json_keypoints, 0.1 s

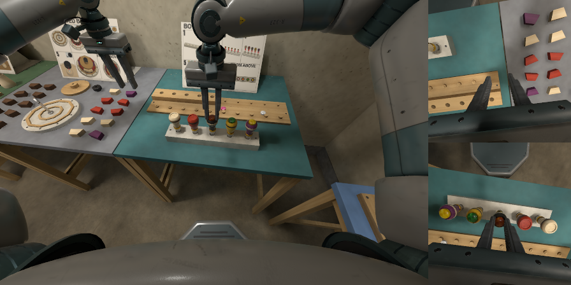R 497 6 131, 0 0 -100, 13 99 0, 23. L 652 340 152, 0 0 -100, 13 99 0, 42. Base. Camera 129 1 470, 59 0 -80, 0 -100 0
{"right": {"points": [497.1, 6.5, 251.1, 494.3, -15.2, 131.1, 500.1, 27.5, 131.0]}, "left": {"points": [652.3, 339.8, 271.9, 656.5, 370.5, 151.9, 648.4, 308.9, 152.0]}, "base": [0.0, 0.0, 0.000]}

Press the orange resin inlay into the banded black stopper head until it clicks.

{"right": {"points": [497.4, 6.5, 250.4, 496.1, -4.0, 130.4, 498.8, 16.1, 130.4]}, "left": {"points": [652.4, 339.8, 271.6, 656.6, 370.5, 151.6, 648.5, 308.9, 151.7]}, "base": [-0.1, 0.0, 0.000]}
